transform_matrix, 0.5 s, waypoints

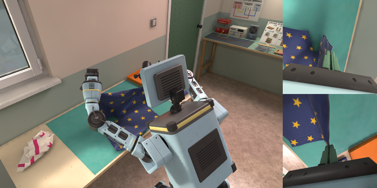R 634 -132 198, 21 -1 -98, 98 -4 21, 3. L 656 292 296, 31 -2 -95, 95 -3 31, 2. Base. Camera -436 683 1091, 65 -48 -58, -61 -80 -2
right matrix: 0.040 0.977 0.207 0.634 0.999 -0.039 -0.008 -0.132 0.000 0.208 -0.978 0.198; gripper: 0.003
left matrix: 0.037 0.951 0.308 0.656 0.999 -0.034 -0.016 0.292 -0.004 0.309 -0.951 0.296; gripper: 0.002
base: 0.000 0.000 0.000

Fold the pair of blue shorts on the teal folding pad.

right matrix: 0.041 0.977 0.210 0.657 0.999 -0.041 -0.009 -0.133 0.000 0.210 -0.978 0.197; gripper: 0.000
left matrix: 0.038 0.950 0.311 0.680 0.999 -0.035 -0.014 0.292 -0.003 0.311 -0.950 0.296; gripper: 0.000
base: -0.022 0.000 0.000
